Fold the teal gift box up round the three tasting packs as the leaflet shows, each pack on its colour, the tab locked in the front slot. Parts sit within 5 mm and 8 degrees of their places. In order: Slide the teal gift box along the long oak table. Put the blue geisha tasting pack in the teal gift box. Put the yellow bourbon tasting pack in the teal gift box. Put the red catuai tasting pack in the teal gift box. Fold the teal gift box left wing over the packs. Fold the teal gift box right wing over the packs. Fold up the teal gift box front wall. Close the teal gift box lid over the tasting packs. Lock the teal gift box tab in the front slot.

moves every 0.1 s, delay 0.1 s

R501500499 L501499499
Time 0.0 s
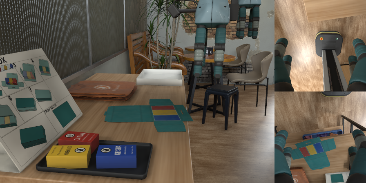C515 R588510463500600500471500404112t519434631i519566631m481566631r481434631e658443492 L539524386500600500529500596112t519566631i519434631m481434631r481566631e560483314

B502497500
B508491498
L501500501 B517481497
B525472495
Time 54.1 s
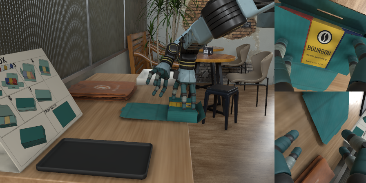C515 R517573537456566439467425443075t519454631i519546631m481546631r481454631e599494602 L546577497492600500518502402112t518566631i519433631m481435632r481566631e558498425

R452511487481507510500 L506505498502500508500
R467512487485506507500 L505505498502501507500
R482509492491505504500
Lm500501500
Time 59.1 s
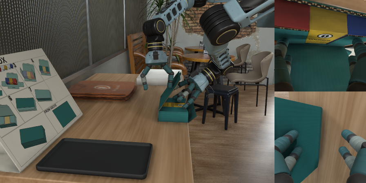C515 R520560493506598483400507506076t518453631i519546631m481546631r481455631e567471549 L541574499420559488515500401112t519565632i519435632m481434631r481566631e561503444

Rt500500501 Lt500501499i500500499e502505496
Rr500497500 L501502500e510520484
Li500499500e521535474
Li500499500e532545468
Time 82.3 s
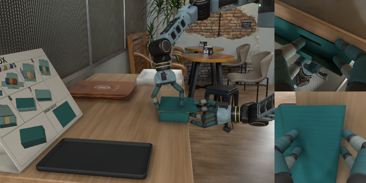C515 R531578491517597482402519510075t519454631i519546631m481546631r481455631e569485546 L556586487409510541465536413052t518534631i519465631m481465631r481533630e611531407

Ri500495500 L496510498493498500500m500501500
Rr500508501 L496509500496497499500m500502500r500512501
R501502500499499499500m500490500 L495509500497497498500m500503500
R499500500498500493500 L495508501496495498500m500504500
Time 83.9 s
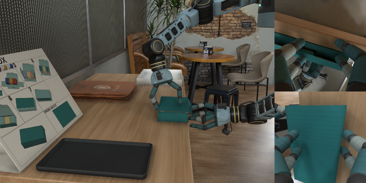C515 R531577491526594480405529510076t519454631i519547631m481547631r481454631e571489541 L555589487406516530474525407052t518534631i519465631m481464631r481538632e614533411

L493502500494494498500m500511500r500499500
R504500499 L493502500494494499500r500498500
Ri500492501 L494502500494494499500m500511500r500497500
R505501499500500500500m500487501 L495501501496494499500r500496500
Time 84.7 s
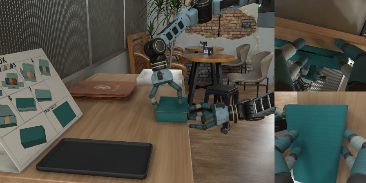C515 R530577491522595480404524510078t519454631i519548631m481548631r481454631e570488543 L554590487404518521483521404052t518534631i519465631m481467631r481534632e615534415

R507504499501500505500i500489500 L497504501502490496500m500507500
R507504499500500504500 L497504501501489496500
Rm500485500 L496503501500491497500
R505503500i500488500 L496502499498493498500m500506501
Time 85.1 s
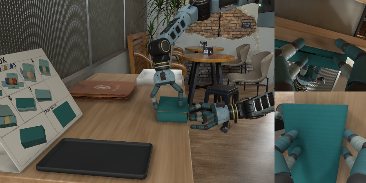C515 R531578490516597481402518510077t519454631i519548631m481547631r481454631e569485546 L554591487403520513492524403052t518534631i519465631m481468630r481534632e616535418

R503503500i500488501 L499501498496496498500m500505501
R502502500m500484500 L502497499493499497500m500504501
Ri500487501r500500501 L503490505490502492500
Ri500488500 L503482512488504488500m500503501
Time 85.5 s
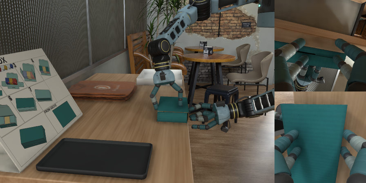C515 R530578490516597481402518510075t519454631i519546631m481545631r481452630e569485546 L555591487403522510494520402052t518534631i519465631m481469631r481534632e617535420

L502476517487506485500m500501501
Ri500491500r500504501 L501473520487506484500m500496501
Ri500493500m500489500r500505501 L501472521487507483500m500493502
Ri500494500r500506501 L500475520489506485500m500491501
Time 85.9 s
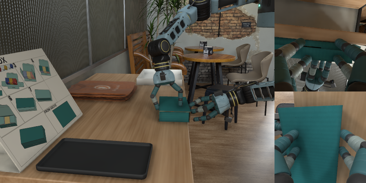C515 R530578491516597481402518509072t519454631i519542631m481544631r481451631e569485546 L556585491408539511491507401052t518534631i519465631m481474631r481536631e619534416

Ri500495500m500490500 L499482515492505490500r500497500
Rr500507501 Lm500496499
Ri500499500m500493500r500509501 L501497503498502498500
Rm500494500
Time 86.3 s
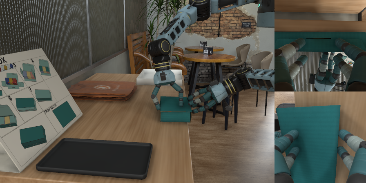C515 R531578490517597481402519509070t519454631i519540632m481541632r481450631e569485546 L556580496414550511487500401052t518534631i519465631m481466631r481534631e619535417

Ri500501499m500495499r500510501 L502499501
Ri500502499m500496499r500511501
R500497502i500503500m500497500r500512501 L500499501
R498487505i500504500m500497500 L498500502500498500500
R497474510m500498500r500512500e495476515 L495500503500497500500
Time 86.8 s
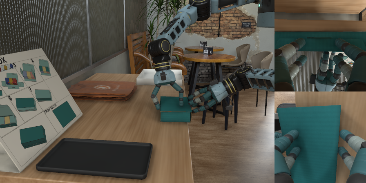C515 R531578491517597481402519509072t519454631i519543631m481542631r481454631e569485546 L556579496414550512486500401052t518534631i519465631m481465631r481534631e619535417

R498462517i500503500m500499500r500503500 L494500504500495500500
R501459528m500504500r500495500 L493499505
R506465542m500505500r500493500 L492499504500497500500
R510475553m500505500 L489499503
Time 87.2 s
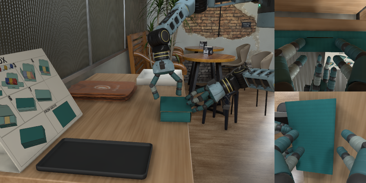C515 R530567496515597481402517510075t519454631i519546631m481542631r481458632e568477553 L554580497414550508491500400052t518534631i519465631m481465631r481534631e619535420

R512482561e510476553 L485500502
R514485564 L482500502
R514487565 L479500502
R515487564e523492553 L478499502
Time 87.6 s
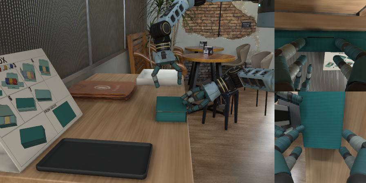C515 R533561515515597481402517510075t519454631i519546631m481546631r481455631e570468570 L549580498414550507492500400052t518534631i519465631m481465631r481534631e617536422

R514487564 L480499502
R513489557 L484499501
R509492539
R506496521
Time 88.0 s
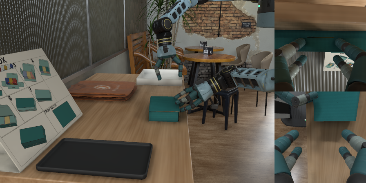C515 R537558534515597480402517509075t519454631i519546631m481546631r481455631e578465586 L543579499414550507492500400052t518534631i519465631m481465631r481534631e613536423

hold
hold
Lt501500499
Li500501500
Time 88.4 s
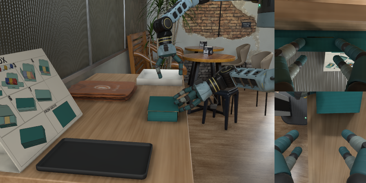C515 R537557538516597481402518509075t519454631i519546631m481546631r481455631e580465590 L542579498414550507492500400053t518534631i519465631m481465631r481534631e613536423

Rt500490500i500509500m500510500r500490500 L504498499t500510500i500491500m500491500r500509500
Rt500482501i500520500m500520500r500479500 L514495498t500522500i500476499m500479500r500521500
L525488492t500528501i500467499m500470500r500531500
Rt500490499 L532476482t500519500i500476499r500524499e514496475
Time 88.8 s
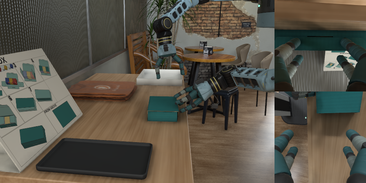C515 R537557538516597481402518509102t519441632i519559632m481559632r481441632e580465590 L544579498414550507492500400082t519549632i519451632m481453632r481547632e613536423

Rr500496499 L534466472t500511499i500489499e515493465
L534459465e516489459
Rt500499500 L530461466e515488463
L521472476e510491475
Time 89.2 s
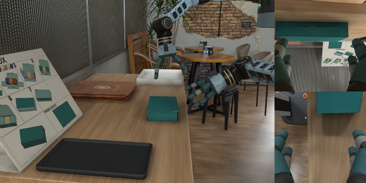C515 R537557538516597481402518509112t519435631i519566631m481566631r481434631e580465590 L554568490414551508491501400112t519565631i519434631m481434631r481565631e619534413

hold
hold
hold
hold
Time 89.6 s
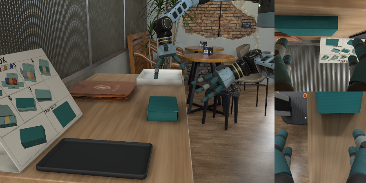C515 R537557538516597481402518509112t519434631i519566631m481566631r481434631e580465590 L558563486414550508491500400112t519565631i519434631m481434631r481566631e621532407

hold
R501499499
hold
R501499499
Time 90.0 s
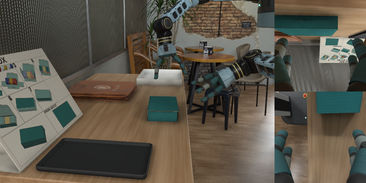C515 R537557538516597481402518509112t519434631i519566631m481566631r481434631e580465590 L558563486414550507492500400112t519565631i519434631m481434631r481566631e621532407

R501499499
hold
hold
hold
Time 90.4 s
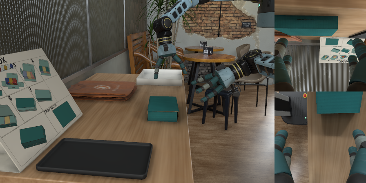C515 R537557538516597481402518509112t519434631i519566631m481566631r481434631e580465590 L558563486414550507492500400112t519565631i519434631m481434631r481566631e621532407

done
